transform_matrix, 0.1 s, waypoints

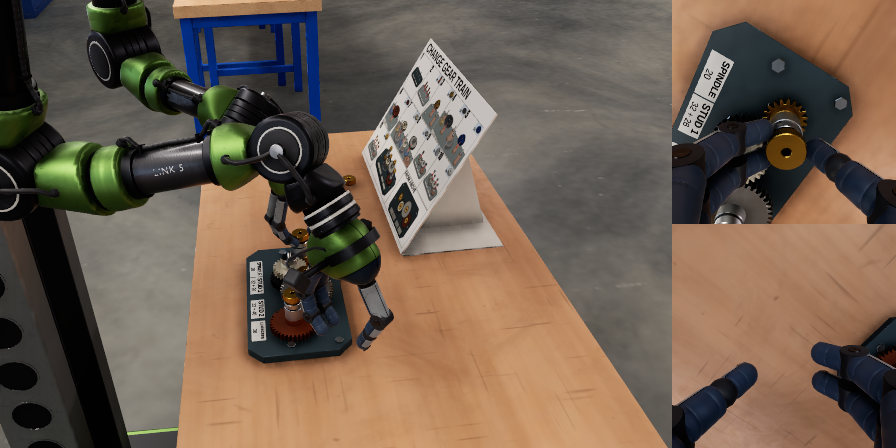R 391 -340 160, 0 0 -100, -72 69 0, 38, tips 0 -28 145, 12 27 146, -12 27 147. L 351 1 81, 1 0 -100, 90 45 0, 22, tips 0 23 145, 12 -16 147, -12 -15 147. Base. Camera 327 -951 698, 8 84 -53, 99 -10 -2
right matrix: -0.693 -0.721 0.001 0.391 -0.721 0.693 -0.002 -0.340 0.000 -0.002 -1.000 0.160; gripper: 0.038; thumb: 0.000 -0.028 0.145; index: 0.012 0.027 0.146; middle: -0.012 0.027 0.147
left matrix: -0.445 0.896 0.005 0.351 0.896 0.445 0.000 0.001 -0.002 0.005 -1.000 0.081; gripper: 0.022; thumb: 0.000 0.023 0.145; index: 0.012 -0.016 0.147; middle: -0.012 -0.015 0.147
base: 0.000 0.000 0.000

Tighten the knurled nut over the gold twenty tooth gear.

right gripper: 0.039; thumb: 0.000 -0.029 0.145; middle: -0.012 0.028 0.147
left matrix: -0.445 0.895 0.006 0.351 0.895 0.445 0.000 0.002 -0.002 0.005 -1.000 0.081; gripper: 0.006; thumb: 0.000 0.010 0.141; index: 0.012 -0.009 0.143; middle: -0.012 -0.008 0.143
